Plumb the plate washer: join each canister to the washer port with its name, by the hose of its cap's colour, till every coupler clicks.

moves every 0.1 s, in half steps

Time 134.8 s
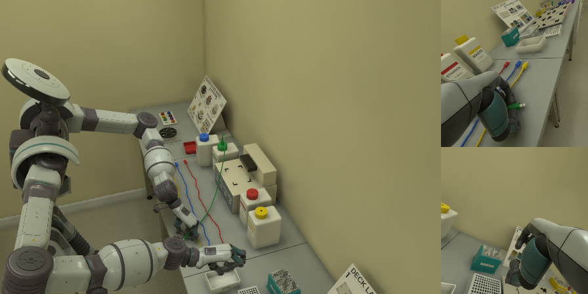C535 R511791473555584505583445506016t524532633i526584635m509554593e370720410 L455853564495599490406499535001t524459632i530428635m509446582e395772686

hold
L503484504500496500500i501517491m500498498
L505464504499490502500
L510442511496480505500e502480510
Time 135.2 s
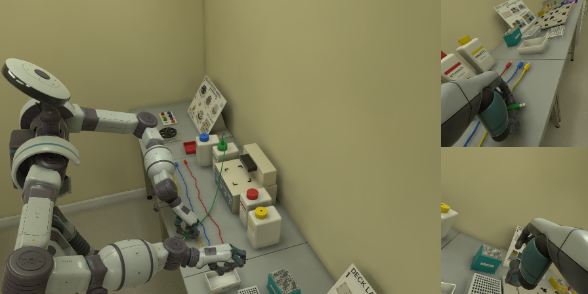C535 R511791473555584505583445506016t524532633i526584635m509554593e370720410 L456850565495599490405499532002t524459633i527428635m509444578e395771687

L514436518492470507500e501480512
L519434522491464509500e499484511
L517438521493464510500e502488505
L518442522493464510500e503488504
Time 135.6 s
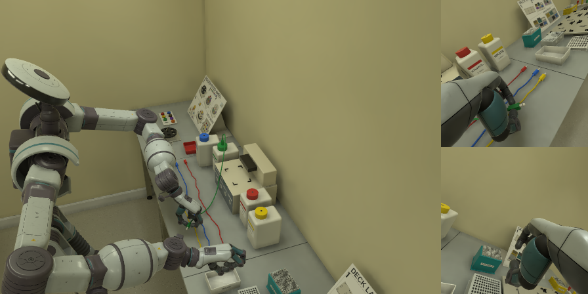C535 R511791473555584505583445506016t524532633i526584635m509554593e370720410 L459836569493598483401494509002t524459633i527428635m509444578e395767689

L517448521493462510500e504490502
L517458521493462510500t504482490i503516491e503496499
L517466521494464508500e503498499
L518474524494464508500e501500498
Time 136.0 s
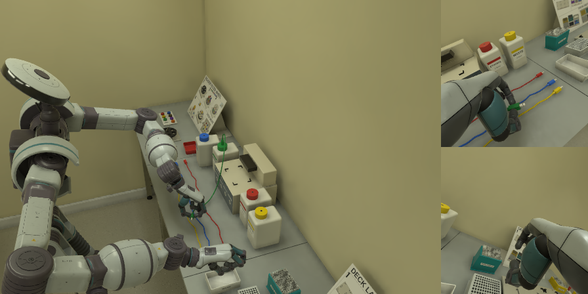C535 R511791473555584505583445506016t524532633i526584635m509554593e370720410 L463827573492596475402487483003t524459633i528428635m509444578e395766689

L517478525493462510500e502502496
L517482525493462510500
L515486525494464508500
L515488525494464508500
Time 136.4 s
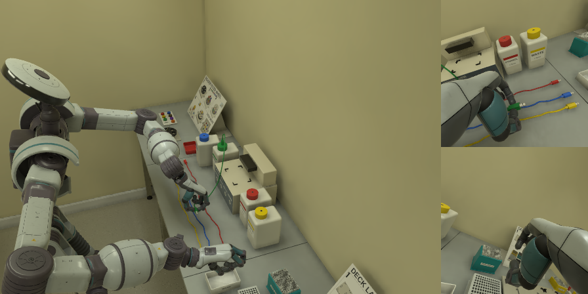C535 R511791473555584505583445506016t524532633i526584635m509554593e370720410 L466823578493594467412479458003t524459633i528428635m509444578e395768689

L517492525493464510500
L517494525493462510500e501506494
L517498525494464508500e503506495
L517498525494464508500e501508494
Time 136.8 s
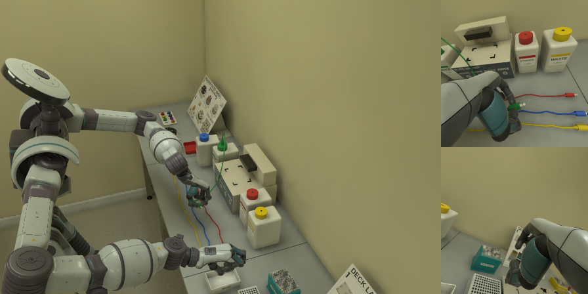C535 R511791473555584505583445506016t524532633i526584635m509554593e370720410 L470821583497592461427471438003t524459633i528428635m509444578e395769688

L515502525493464510500e500514491
L515498525493462510500e500510491
L514504526493462510500e500512491
L515506525494464508500e497514492
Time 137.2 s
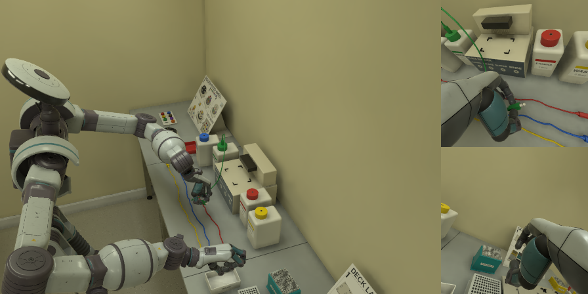C535 R511791473555584505583445506016t524532633i526584635m509554593e370720410 L474821588502589455449462423003t524459633i528428635m509444578e395772687

L513508524494464508500e497516492
L511506523494464508500e498516490
L509510524493462510500e497516492
L510512522491462509500
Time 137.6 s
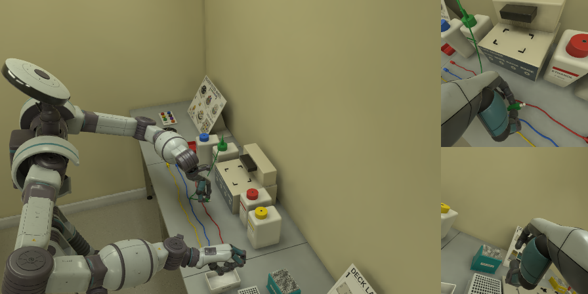C535 R511791473555584505583445506016t524532633i526584635m509554593e370720410 L476823593508587452474455414003t524459633i528428635m509444578e394776685

L508516521493464510500
L506518520494464508500
L504518520494464508500t505482490
L502524519491464509500
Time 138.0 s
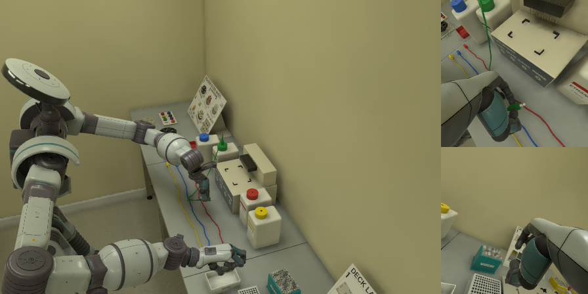C535 R511791473555584505583445506016t524532633i526584635m509554593e370720410 L478826598516585450500450414003t525459633i528428635m509444578e392781683

L500526518491462509500e491522491
L498532519493462510500
L497532516494464508500
L496532514494470508500
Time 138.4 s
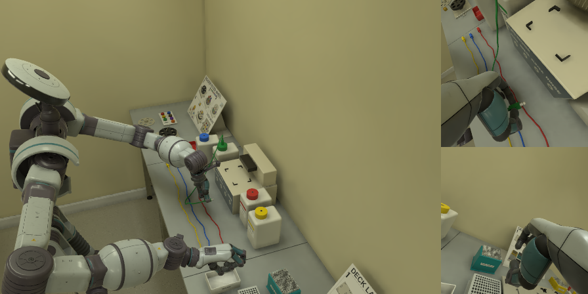C535 R511791473555584505583445506016t524532633i526584635m509554593e370720410 L478832601524584451526446420003t526459633i528428635m509444578e390786681

L496526509497478505500
L497514505498488504500
hold
hold
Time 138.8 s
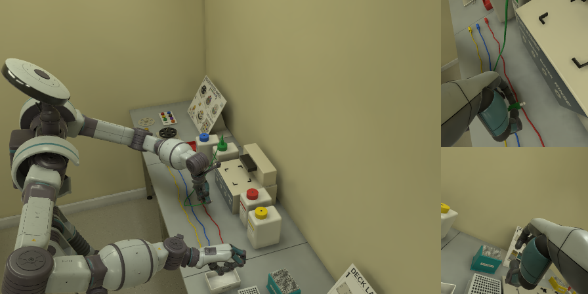C535 R511791473555584505583445506016t524532633i526584635m509554593e370720410 L478835603526584452536445424003t526459633i528428635m509444578e388789680

hold
hold
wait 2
L517504501
L533512504500498500500
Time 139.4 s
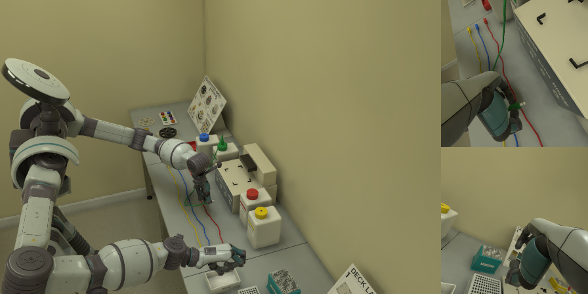C535 R511791473555584505583445506016t524532633i526584635m509554593e370720410 L480836603526584452536445424003t526459633i528428635m509444578e389789679

L550518506
L559522510500498500500e524484476
L561518511e526482477
L554514512501498498500e524484478
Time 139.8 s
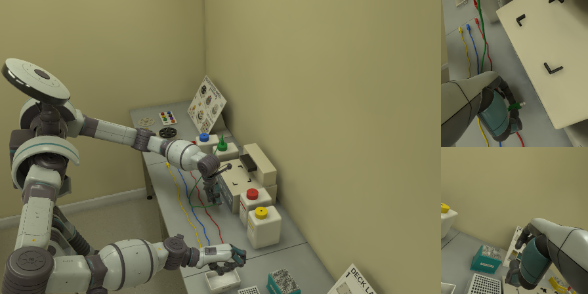C535 R511791473555584504583445506016t524532633i526584635m509554593e370720410 L492840605526584452537445425003t526459633i528428635m509444578e394786674

L543510511
L535502510
L523500508
L513500506
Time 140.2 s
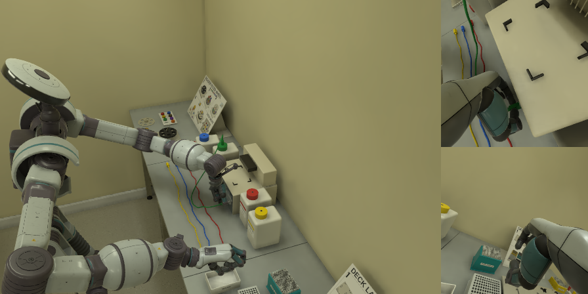C535 R511791473555584505583445506016t524532633i526584635m509554593e370720410 L498841606527584452537445425003t526459633i528428635m509444578e397784670

L509500504
L509498504
Lt502480490i502517491
hold
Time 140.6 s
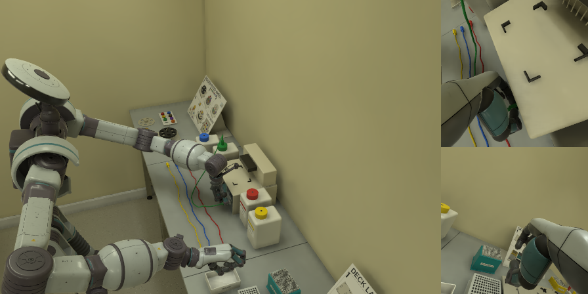C535 R511791473555584505583445506016t524532633i526584635m509554593e370720410 L499841607527584452537445425002t526458632i529428635m509444578e398783670

L504500502
hold
hold
Lt504481491i502519490
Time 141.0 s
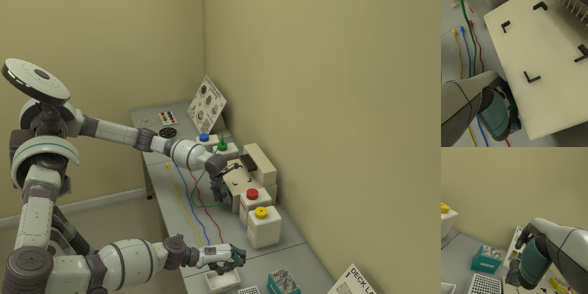C535 R511791473555584505583445506016t524532633i526584635m509554593e370720410 L499841607527584452537445425001t525457632i529428635m509444578e398783670

hold
L504500500
L508500502
L510500502
